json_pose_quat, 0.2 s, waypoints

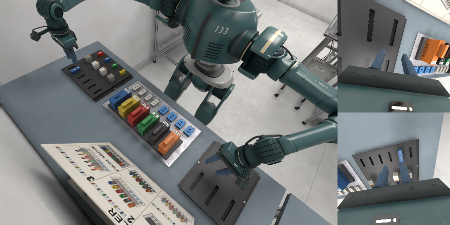R 474 -413 105, 0 0 -100, 0 -100 0, 30. L 408 330 63, 26 -33 -91, 0 -94 34, 46. Base. Camera 689 271 668, -46 -29 -84, -66 74 11
{"right": {"position": [0.474, -0.413, 0.105], "rotation": [0.002, -1.000, -0.002, 0.001], "gripper": 0.030}, "left": {"position": [0.408, 0.330, 0.063], "rotation": [0.171, 0.976, 0.022, 0.129], "gripper": 0.046}, "base": [0.000, 0.000, 0.000]}

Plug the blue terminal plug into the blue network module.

{"right": {"position": [0.477, -0.437, 0.074], "rotation": [0.000, -1.000, -0.002, 0.000], "gripper": 0.032}}
